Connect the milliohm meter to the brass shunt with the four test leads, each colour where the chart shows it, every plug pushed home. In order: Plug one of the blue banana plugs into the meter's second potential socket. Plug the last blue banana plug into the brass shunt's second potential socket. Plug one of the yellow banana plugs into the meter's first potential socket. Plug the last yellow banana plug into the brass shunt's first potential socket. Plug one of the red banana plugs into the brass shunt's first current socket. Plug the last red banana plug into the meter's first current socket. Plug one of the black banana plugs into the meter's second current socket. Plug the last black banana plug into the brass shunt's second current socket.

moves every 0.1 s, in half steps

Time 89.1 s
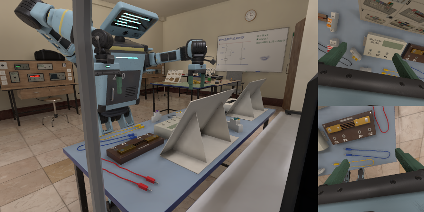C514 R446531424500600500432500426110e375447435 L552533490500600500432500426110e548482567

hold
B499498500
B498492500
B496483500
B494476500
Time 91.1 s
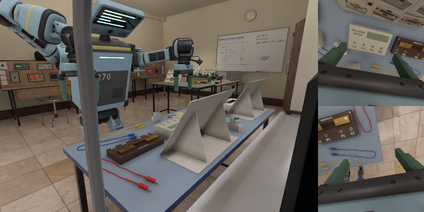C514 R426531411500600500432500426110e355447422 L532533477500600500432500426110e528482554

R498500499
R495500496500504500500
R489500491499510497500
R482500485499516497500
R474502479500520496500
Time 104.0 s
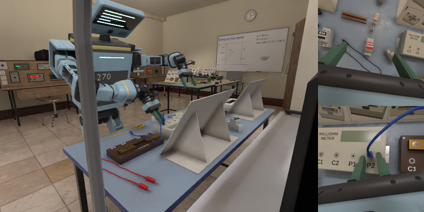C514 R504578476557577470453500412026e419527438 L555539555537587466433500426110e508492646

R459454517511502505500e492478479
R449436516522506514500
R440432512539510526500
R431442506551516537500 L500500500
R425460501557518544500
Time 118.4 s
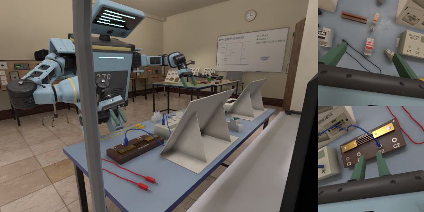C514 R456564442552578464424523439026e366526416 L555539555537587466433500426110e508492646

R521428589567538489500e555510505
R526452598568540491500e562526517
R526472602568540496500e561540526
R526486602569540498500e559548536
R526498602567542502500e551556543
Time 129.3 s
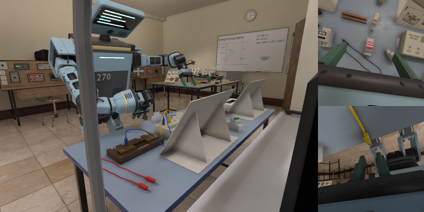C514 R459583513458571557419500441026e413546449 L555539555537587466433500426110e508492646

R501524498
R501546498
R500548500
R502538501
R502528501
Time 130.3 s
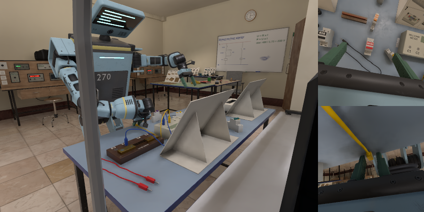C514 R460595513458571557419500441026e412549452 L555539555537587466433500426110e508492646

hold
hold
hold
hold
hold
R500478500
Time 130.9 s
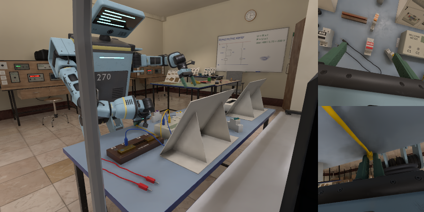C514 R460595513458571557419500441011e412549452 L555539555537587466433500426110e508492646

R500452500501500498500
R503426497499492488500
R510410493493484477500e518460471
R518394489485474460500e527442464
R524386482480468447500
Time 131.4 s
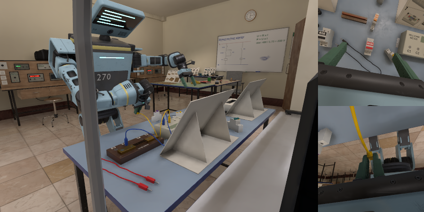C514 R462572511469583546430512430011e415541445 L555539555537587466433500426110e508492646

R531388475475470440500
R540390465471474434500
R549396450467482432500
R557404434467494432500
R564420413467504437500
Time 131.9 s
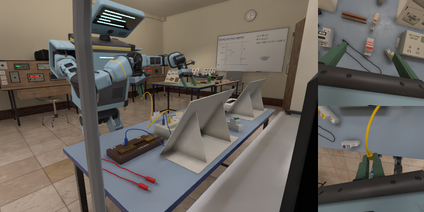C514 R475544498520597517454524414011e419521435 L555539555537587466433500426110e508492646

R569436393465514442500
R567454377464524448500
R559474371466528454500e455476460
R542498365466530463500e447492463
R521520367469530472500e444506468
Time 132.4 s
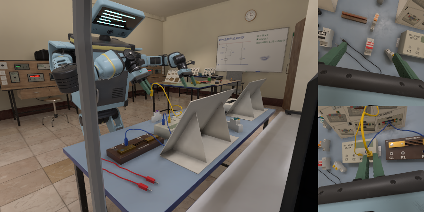C514 R490536464557579478444518419011e408513423 L555539555537587466433500426110e508492646

R486550386473526481500e434524472
R457576412476520489500e428536476
R442600443479512497500e433544487
R444612468485508504500e448548498
R460610482487508509500e470546508
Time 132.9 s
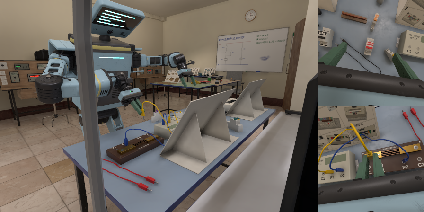C514 R479559446557570456434506425011e391522418 L555539555537587466433500426110e508492646

R475602488491506511500e489540515
R487582494494504508500e493532515
R495566498e494528513
R499546497e496518509
R498534499
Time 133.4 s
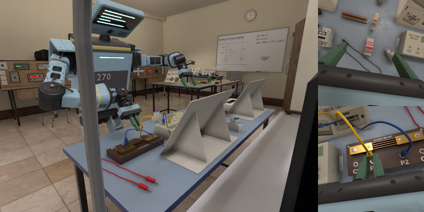C514 R476578445552571452432500426011e389530422 L555539555537587466433500426110e508492646

R500516500
hold
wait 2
R502502501
R505506502
R505508504
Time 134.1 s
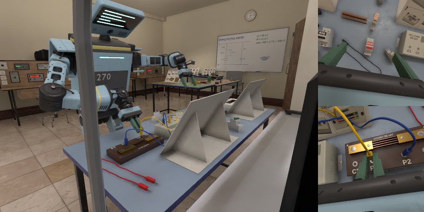C514 R477580445552571452432500426011e389532422 L555539555537587466433500426110e508492646

R503508503
R500510500
R498512499
R498512499
R500514500
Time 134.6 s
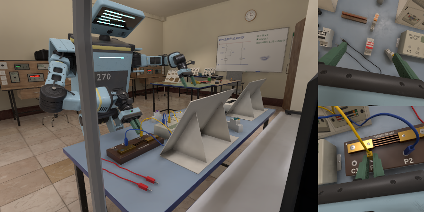C514 R477582445552571452432500426011e389533423 L555539555537587466433500426110e508492646

R502516501
R502514501
R502514501
R502514501
R502516501
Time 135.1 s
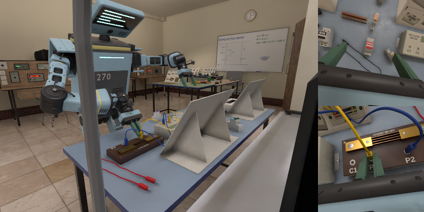C514 R477585445552570451432500427011e389534424 L555539555537587466433500426110e508492646

R502518501
R502520501
R502516501
hold
hold
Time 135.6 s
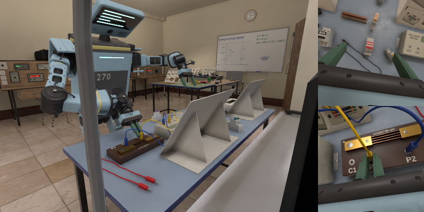C514 R477586445552570451432500427011e389535424 L555539555537587466433500426110e508492646

R502514501502500501515
R502508501
R505494498e504490495
R503486499
hold
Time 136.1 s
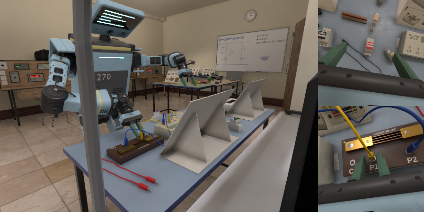C514 R477586445552570452432500427026e389534424 L555539555537587466433500426110e508492646

hold
hold
R490490508
R480474515499498502500
R474444514495490506500
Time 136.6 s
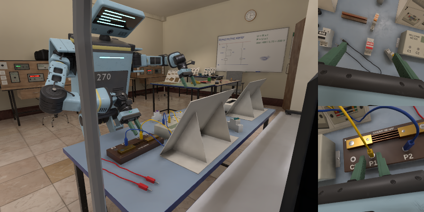C514 R474582447552571452433499426026e389534424 L555539555537587466433500426110e508492646

R478418505488480512500e500452471
R491404487478466523500e506424463
R502402468468452532500e505404460
R512410450464444536500
R516430441463444538500
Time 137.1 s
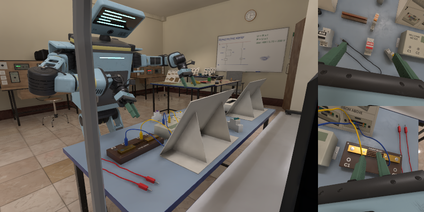C514 R474558440553572455471465411026e388514414 L555539555537587466433500426110e508492646

R519448434462444535500
R520462432462442535500
R520474432462442535500
R521480430462442535500e484444493
R520490432463442534500e489450495
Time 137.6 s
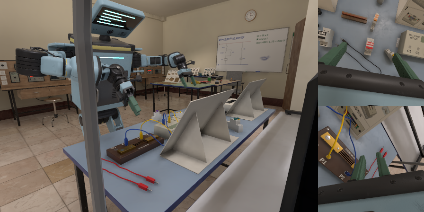C514 R479549422553573457532436430026e383496410 L555539555537587466433500426110e508492646

R520492432461440533500e490456498
R519500434463440534500
R523496431462440531500
R520506432462440531500
R521508430462440531500
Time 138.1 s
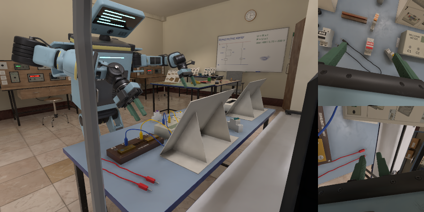C514 R485550404554575461576437485026e383487410 L555539555537587466433500426110e508492646

R521512430462440531500
R521516430460440530500e523480506
R520526432460440530500e529484509
R520538432460440530500
R521552435461438528500
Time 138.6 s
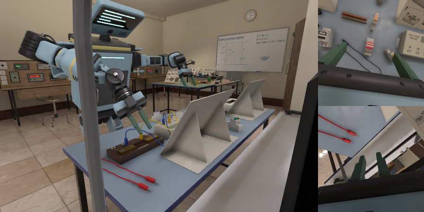C514 R491557385554576463581466549026e390484412 L555539555537587466433500426110e508492646

R518570442461438528500
R514582456464444525500e537556510
R510588469469452521500e530568511
R504582482478466514500e519568511
R502566490487480509500e513556510
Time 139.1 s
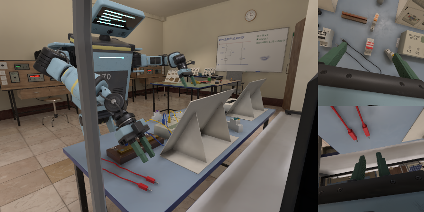C514 R494577375555576466555498583026e399497416 L555539555537587466433500426110e508492646

R501550498493490506500
R500536500
R500516500
R500508500
hold
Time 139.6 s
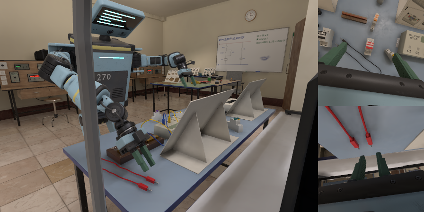C514 R494584375554577466553500585026e401503417 L555539555537587466433500426110e508492646

hold
R498522504
R498544505
R498550504
R500538500
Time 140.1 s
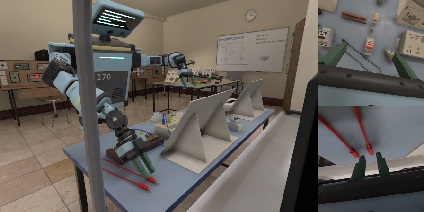C514 R493592376554577466553500585026e402508419 L555539555537587466433500426110e508492646

R500528500
R500518500
R500508500
hold
hold
R500500500501500498474
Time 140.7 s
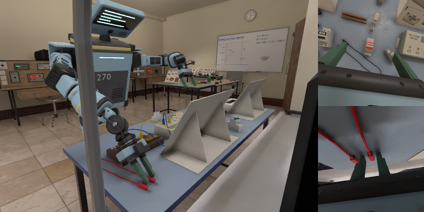C514 R493595376554577466553500585026e403512420 L555539555537587466433500426110e508492646

hold
R500500500500500500500
R500500500
hold
hold
R500476500
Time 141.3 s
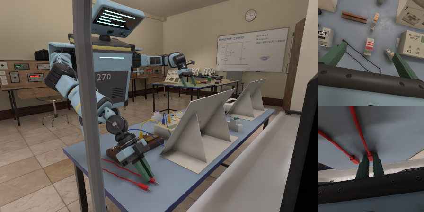C514 R494595376555577466553500585011e403512420 L555539555537587466433500426110e508492646

R499448502500502500500
R498420504506510496500
R498406510513520491500e469436477
R497388516524538482500e461432475
R496384527534552474500e456440480
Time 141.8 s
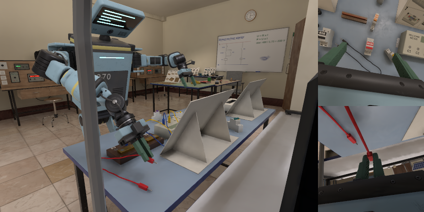C514 R493573378555576464565488575011e396498414 L555539555537587466433500426110e508492646

R496394538540560470500
R498402543540562470500
R498422552540562470500
R500432557539562467500
R501446564540560465500
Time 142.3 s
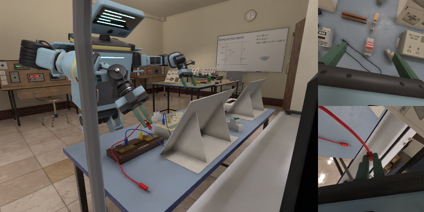C514 R492549390555574460583448519011e387490411 L555539555537587466433500426110e508492646

R501458571540560465500
R499470574540560465500
R500480577541560464500e510514502
R497490578541560464500e514520502
R497498580541560464500e517530506
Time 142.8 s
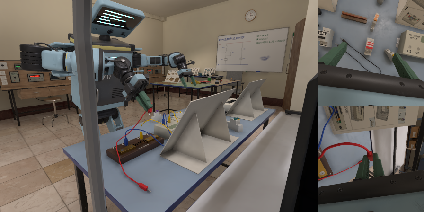C514 R492541410556571456554429455011e388493411 L555539555537587466433500426110e508492646

R494506581542558462500e523540508
R495506579540558461500e525542512
R492522580542558462500e530554516
R491520582541558459500
R487534582541556459500
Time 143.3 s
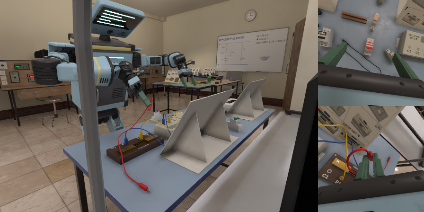C514 R490545432556568453494446416011e395506415 L555539555537587466433500426110e508492646

R486542584541556459500
R485558581541554459500
R486572579538552460500e520594549
R489588563534546465500e509590548
R494592541529536471500e495580544
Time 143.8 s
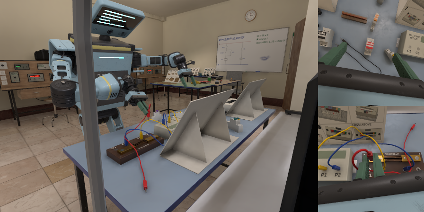C514 R486561452556565449441489420011e400530426 L555539555537587466433500426110e508492646

R497584521517522481500e488558532
R500566509
R501548503
R500534500
R501518498500500500500
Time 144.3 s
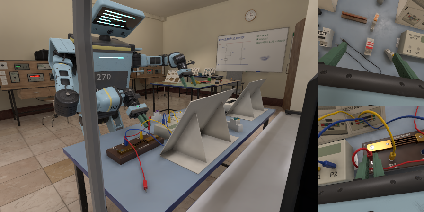C514 R486578455556564448432500426011e398540432 L555539555537587466433500426110e508492646

hold
hold
hold
hold
R500504500
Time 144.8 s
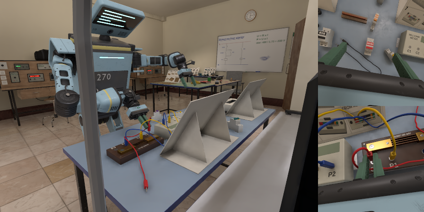C514 R486579455556564448432500426011e398540432 L555539555537587466433500426110e508492646

R501508498
R501510498
R500510500
R500512500
R500512500
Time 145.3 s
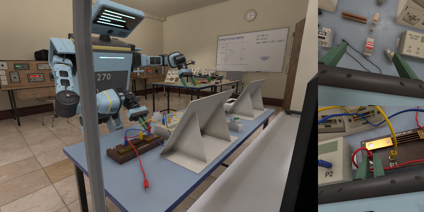C514 R486581455556564448432500426011e397541433 L555539555537587466433500426110e508492646

R500512500
R500516500
R499514497
R499516497
R499514497
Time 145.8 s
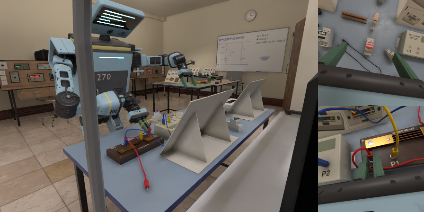C514 R486584455557564448433500426011e397543433 L555539555537587466433500426110e508492646

R499516497e502500501
R499520497e502500501
R501522498
R501518498
hold
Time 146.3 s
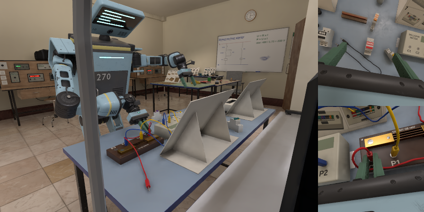C514 R486585455557563448432500426011e397543434 L555539555537587466433500426110e508492646

hold
hold
hold
hold
hold
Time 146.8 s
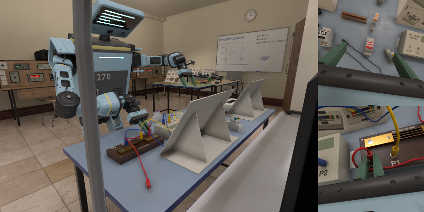C514 R486585455557563447432500426011e397543434 L555539555537587466433500426110e508492646

hold
hold
hold
hold
R501510498503500503515
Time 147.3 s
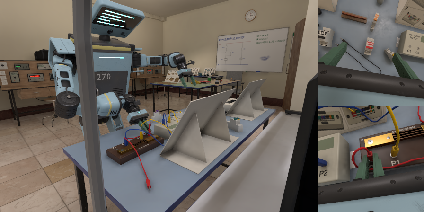C514 R486585455557563447432500426011e397543434 L555539556537587466433500426110e508492646

R501504498
R501500498
hold
hold
hold
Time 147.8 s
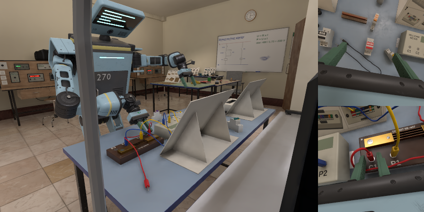C514 R486585455556564448432500426026e397543433 L555538555537587466433500426110e508492646

hold
hold
R486492511
R471480524
R457456536496496505500e499492493
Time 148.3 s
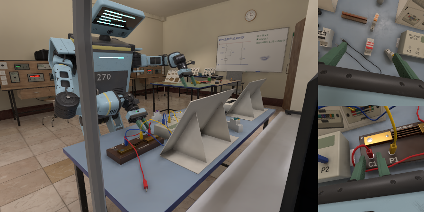C514 R483583457556564448432500426026e396543433 L555539555537587466433500426110e508492646

R451432535488488512500e509476484
R454408514478478523500e516452470
R460392486469468534500e517426457
R474390451463462542500e508402444
R489404423459456547500e492390441
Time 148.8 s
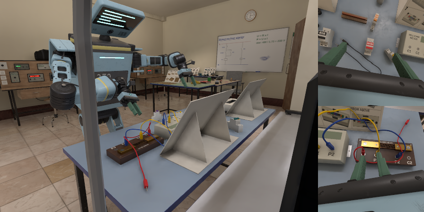C514 R473559457553566447455469417026e398528424 L555539555537587466433500426110e508492646

R504426405459454552500e477390445
R513444398459454552500e471400458
R521462397462454551500e472414470
R525478402462452551500e477428478
R528488401463452551500e484438486
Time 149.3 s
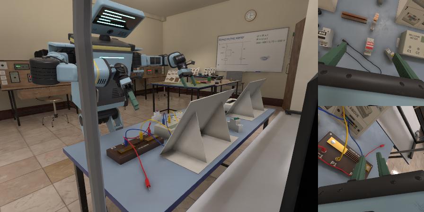C514 R476546431546568443515431429026e392503413 L555539555537587466433500426110e508492646

R527494402463452551500
R528502401464450554500
R529508403467450553500
R530516401467450553500
R529524399467450553500
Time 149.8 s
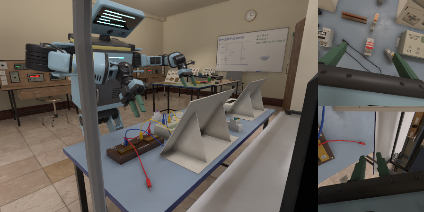C514 R484547404538570440572437472026e392492413 L555539555537587466433500426110e508492646

R529536397469450554500e531486510
R529548397471450555500e540496514
R524568403471450553500e546516519
R522584413475454550500
R516594432478460543500
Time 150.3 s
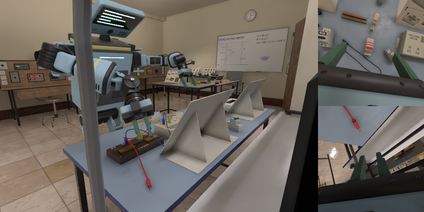C514 R491561377531571437595479523026e403494417 L555538555537587466433500426110e508492646

R511598457484470535500
R505584474489480524500
R503568488494488513500
R499552497496494505500
R499538502
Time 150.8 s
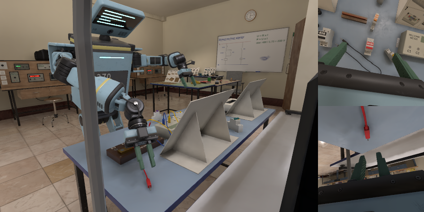C514 R493581370528571435592500540026e411507423 L555539555537587466433500426110e508492646

R500520500
hold
hold
R499500502
hold
